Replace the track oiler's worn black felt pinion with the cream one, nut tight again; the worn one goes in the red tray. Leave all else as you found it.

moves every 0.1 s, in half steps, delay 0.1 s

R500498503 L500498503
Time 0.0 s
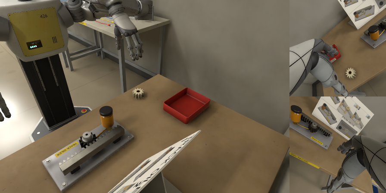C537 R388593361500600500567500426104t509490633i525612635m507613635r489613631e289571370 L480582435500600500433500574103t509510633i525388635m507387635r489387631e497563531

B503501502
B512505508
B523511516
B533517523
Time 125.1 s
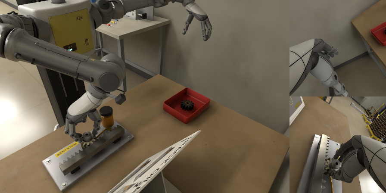C537 R453617353500600501420501440032t515526634i526574635m507575635r489543571e395530358 L562582487500600500420500560103t509510633i525388635m507387635r489387631e522558586

R497496500497430500500
R497498500497468500500
hold
hold
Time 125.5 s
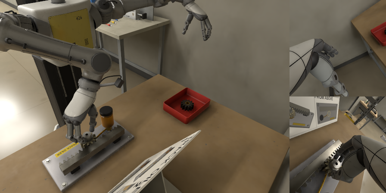C537 R453616353500600500451500413032t515526634i526574635m507575635r489543571e391528358 L562582487500600500420500560103t509510633i525388635m507387635r489387631e522558586

hold
R497498500
hold
R496498498
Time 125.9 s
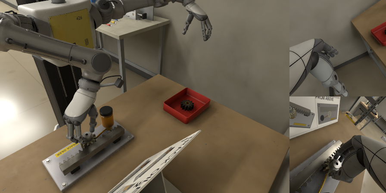C537 R453616353500600499451499413032t515526634i526574635m507575635r489543571e391527358 L562582487500600500420500560103t509510633i525388635m507387635r489387631e522558586

hold
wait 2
Rt500501500i500499500m500498500
Rt501505500i500496500m500495500
R497498500502502499500t501508500i500492500
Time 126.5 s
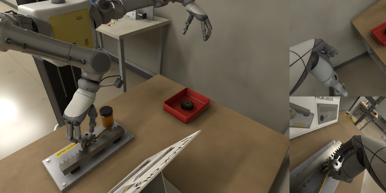C537 R453616353500600499451499413030t515527634i526574635m507573635r489543571e390527358 L562582487500600500420500560103t509510633i525388635m507387635r489387631e522558586

Rt501503500i500496500m500496500
R497498500500502500500t500498500m500496500
R498498501500510500500i500501500m500496500
R498500501500540500500t502517495i499492498m499494497r500500499
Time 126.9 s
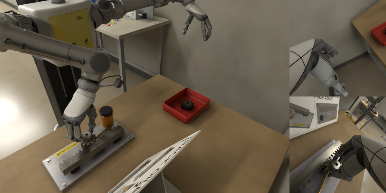C537 R453616353500600500449500414023t515529634i526570635m507568635r489543571e391528358 L562582487500600500420500560103t509510633i525388635m507387635r489387631e522558586

R498500501500574500500t503531489i498485495m499488494r500500497e548518507
R500500500500602500500t504537484i497481493m499485492
R499498498500618500500t505539482i496479492m499484492r500500497
R497498497500624500500t505542479i496477491m499482491r500500497
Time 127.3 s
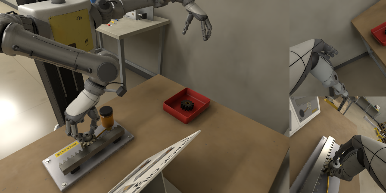C537 R453616353500600500411500454017t516534633i526568635m506566634r489544568e399533358 L562582487500600500420500560103t509510633i525388635m507387635r489387631e522558586

R496498498500624500500t505542479r500500497e515544490
R496498498502626499500t504539481i497478491m501485492r500500497
R495498497502626499500t504536483i496480492m502487494r500501497
R495500497502626499500t503533486i496482493m501489495r500501497e459532480
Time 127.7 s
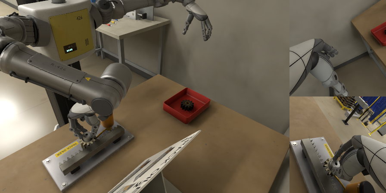C537 R453616353500600500409500540016t516534633i527568635m506565633r489544564e398541355 L563582487500600500420500560103t509510633i525388635m507387635r489387631e522557586

R493500498500626500500t502530487i496484494m500490495r500501497
R493500498500626500500t502528489i497485495m500491496r500501498
R493498498502626499500t501527490i497486495m500492497
R492498499500626497500t501526490m500493497r500502499e392496487
